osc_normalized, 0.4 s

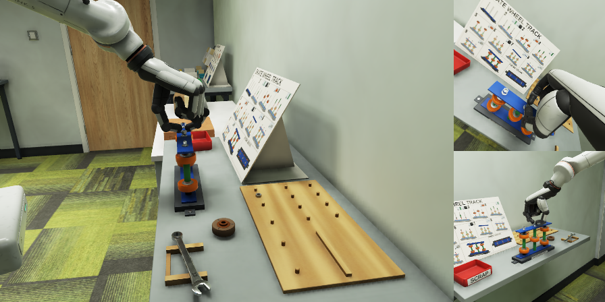R 578 -50 954, 3 -2 -100, 96 -27 4, 0, tips 25 51 155, 26 79 157, 9 63 91, -14 60 82, -31 59 74. Base. Camera 313 -785 1192, 43 83 -35, 88 -47 -2

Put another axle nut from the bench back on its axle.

[-0.006, -0.004, 0.003, -0.008, -0.001, -0.557, 1.00, 0.000, 0.000, 0.000, 0.000, 0.000, 0.000, 0.000, 0.000, 0.000, 0.000, 0.000, 0.000, 0.000, 0.000, 0.000, 0.000, 0.000, 0.000]
